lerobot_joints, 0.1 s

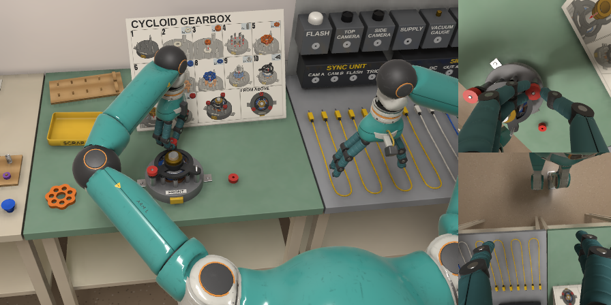R joints 139 66 -47 117 131 -115 7, 346 -136 205, 0 0 -100, 0 100 0, 126, tips 0 -75 146, 12 74 147, -12 74 147. L joints 131 73 -77 81 -76 104 1, 583 274 87, -3 2 -100, 79 -62 -4, 15, tips 0 17 144, 12 -15 145, -12 -16 146. Torso joints 280. Base. Camera -418 302 1081, 68 -12 -72, -13 -99 4
{"right_j1.pos": 138.7, "right_j2.pos": 66.5, "right_j3.pos": -47.3, "right_j4.pos": 117.0, "right_j5.pos": 130.9, "right_j6.pos": -115.2, "right_j7.pos": 6.5, "right_grip.pos": 100, "right_thumb_x.pos": 0.0, "right_thumb_y.pos": -74.9, "right_thumb_z.pos": 145.6, "right_index_x.pos": 11.5, "right_index_y.pos": 73.6, "right_index_z.pos": 146.7, "right_middle_x.pos": -11.5, "right_middle_y.pos": 73.6, "right_middle_z.pos": 146.7, "left_j1.pos": 131.0, "left_j2.pos": 72.8, "left_j3.pos": -76.7, "left_j4.pos": 81.3, "left_j5.pos": -76.4, "left_j6.pos": 104.0, "left_j7.pos": 1.4, "left_grip.pos": 12, "left_thumb_x.pos": 0.0, "left_thumb_y.pos": 16.6, "left_thumb_z.pos": 144.4, "left_index_x.pos": 11.5, "left_index_y.pos": -14.6, "left_index_z.pos": 145.3, "left_middle_x.pos": -11.5, "left_middle_y.pos": -16.2, "left_middle_z.pos": 146.2, "t1.pos": 280.2, "forward.pos": 0.0, "left.pos": 0.0, "turn_left.pos": 0.0}

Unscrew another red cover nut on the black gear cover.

{"right_j1.pos": 138.6, "right_j2.pos": 66.5, "right_j3.pos": -47.3, "right_j4.pos": 117.2, "right_j5.pos": 130.9, "right_j6.pos": -115.1, "right_j7.pos": 6.5, "right_grip.pos": 100, "right_thumb_x.pos": 0.0, "right_thumb_y.pos": -74.9, "right_thumb_z.pos": 145.6, "right_index_x.pos": 11.5, "right_index_y.pos": 73.6, "right_index_z.pos": 146.8, "right_middle_x.pos": -11.5, "right_middle_y.pos": 73.6, "right_middle_z.pos": 146.8, "left_j1.pos": 132.7, "left_j2.pos": 73.3, "left_j3.pos": -79.4, "left_j4.pos": 81.1, "left_j5.pos": -74.6, "left_j6.pos": 102.5, "left_j7.pos": 29.8, "left_grip.pos": 0, "left_thumb_x.pos": 0.0, "left_thumb_y.pos": -7.3, "left_thumb_z.pos": 132.5, "left_index_x.pos": 11.5, "left_index_y.pos": 0.3, "left_index_z.pos": 139.1, "left_middle_x.pos": -11.5, "left_middle_y.pos": 4.4, "left_middle_z.pos": 137.3, "t1.pos": 280.8, "forward.pos": 0.0, "left.pos": 0.0, "turn_left.pos": 0.0}
